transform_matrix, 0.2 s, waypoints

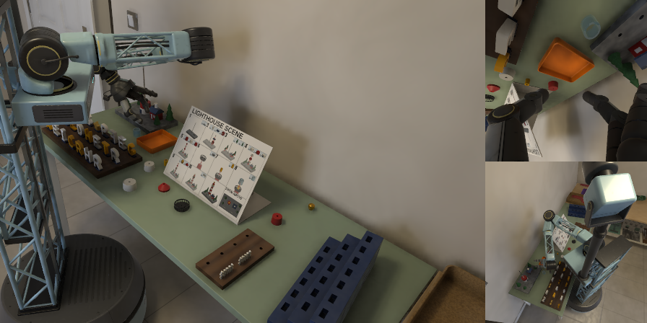R 345 315 153, 58 -14 -80, 38 92 12, 63, tips 0 -44 176, 30 125 157, 0 42 178, -30 125 157. Base. Camera 331 -1312 951, 24 81 -54, 97 -24 8
matrix: -0.720 0.380 0.580 0.345 0.373 0.918 -0.137 0.315 -0.585 0.118 -0.803 0.153; gripper: 0.063; thumb: 0.000 -0.044 0.176; index: 0.030 0.125 0.157; middle: 0.000 0.042 0.178; ring: -0.030 0.125 0.157
base: 0.000 0.000 0.000

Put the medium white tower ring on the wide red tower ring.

matrix: -0.577 0.646 0.500 0.333 0.567 0.757 -0.324 0.266 -0.588 0.097 -0.803 0.153; index: 0.030 0.124 0.158; ring: -0.030 0.125 0.156
